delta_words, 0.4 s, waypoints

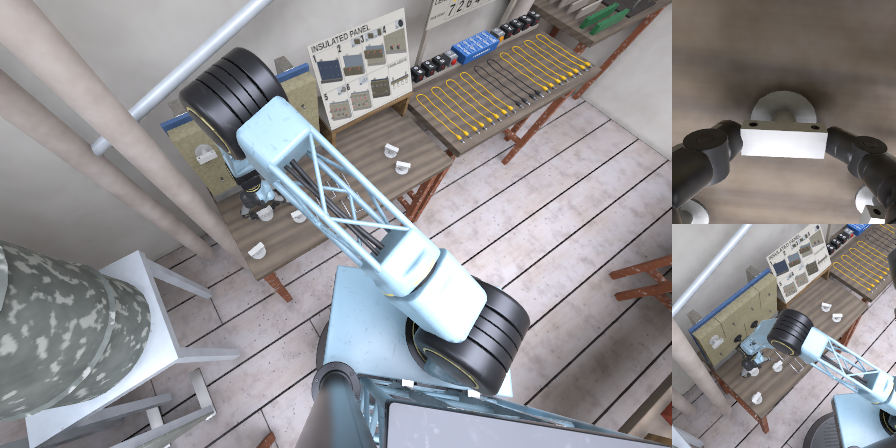R -280 974 505, 0 100 0, 82 0 58, 53, tips 0 -40 175, 30 103 173, 0 37 177, -30 104 172. Base. Camera 1015, 0 91 42, 100 0 0

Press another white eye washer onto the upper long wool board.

R right 1 up 46 away 2 tipaway 7 tipleft 4 close 15t500521494i500492504m500468489r500492504 B500500500
